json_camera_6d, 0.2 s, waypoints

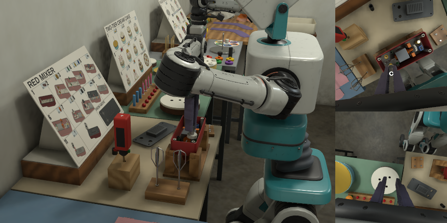R 120 -195 1655, -1 91 41, -24 40 -89, 30. L 73 46 1271, -1 91 42, 55 -34 76, 12. Base. Camera 1549, 1 -91 -41
{"right": {"position": [0.120, -0.195, 1.655], "rotation": [0.971, 0.108, -0.215, -0.241, 0.397, -0.886], "gripper": 0.030}, "left": {"position": [0.073, 0.046, 1.271], "rotation": [-0.832, -0.241, 0.500, 0.554, -0.339, 0.760], "gripper": 0.012}, "base": [0.000, 0.000, 0.000]}

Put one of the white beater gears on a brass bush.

{"right": {"position": [0.120, -0.195, 1.655], "rotation": [0.971, 0.108, -0.215, -0.241, 0.397, -0.886], "gripper": 0.030}, "left": {"position": [0.072, 0.052, 1.273], "rotation": [-0.832, -0.240, 0.499, 0.554, -0.339, 0.760], "gripper": 0.000}, "base": [0.000, 0.000, 0.000]}
